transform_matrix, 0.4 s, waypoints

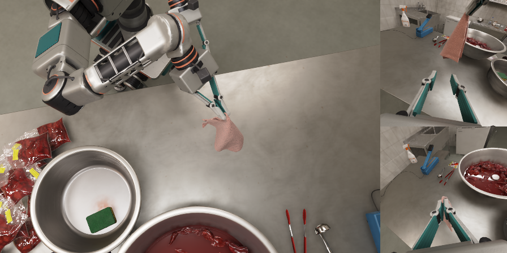R 685 -333 421, 71 -12 -69, -17 -99 0, 2. L 516 -173 284, 73 -42 -53, -50 -86 0, 42. Camera 748 -588 1219, -14 21 -97, 83 55 0
right matrix: 0.682 -0.169 0.712 0.685 -0.117 -0.986 -0.122 -0.333 0.722 0.000 -0.692 0.421; gripper: 0.002
left matrix: 0.460 -0.502 0.732 0.516 -0.269 -0.865 -0.424 -0.173 0.846 -0.002 -0.533 0.284; gripper: 0.042

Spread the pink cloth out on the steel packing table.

right matrix: 0.689 -0.177 0.702 0.688 -0.124 -0.984 -0.126 -0.332 0.714 0.000 -0.701 0.404; gripper: 0.000
left matrix: 0.466 -0.502 0.728 0.518 -0.265 -0.865 -0.427 -0.173 0.844 0.006 -0.536 0.268
